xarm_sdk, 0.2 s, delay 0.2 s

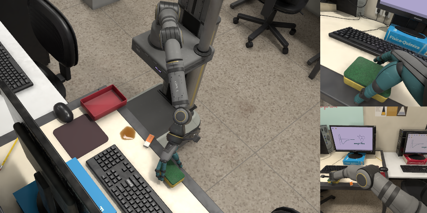R 471 548 24, 6 50 -87, 100 -3 5, 81, tips 13 -10 103, 18 89 104, 3 89 105. Camera 1035 928 1218, -48 -42 -77, -76 64 12
arm.set_servo_cartesian([470.9, 547.5, 24.0, 176.5, -29.8, 90.3])
arm.set_gripper_position(850)
arm.move_thumb(12.6, -10.3, 103.3)
arm.move_index(17.8, 89.0, 104.3)
arm.move_middle(3.4, 89.5, 105.3)

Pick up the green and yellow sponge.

arm.set_servo_cartesian([470.9, 547.4, 23.6, 176.5, -29.8, 90.3])
arm.set_gripper_position(745)
arm.move_thumb(12.6, -0.7, 104.4)
arm.move_index(17.8, 79.4, 105.3)
arm.move_middle(3.4, 79.3, 105.3)
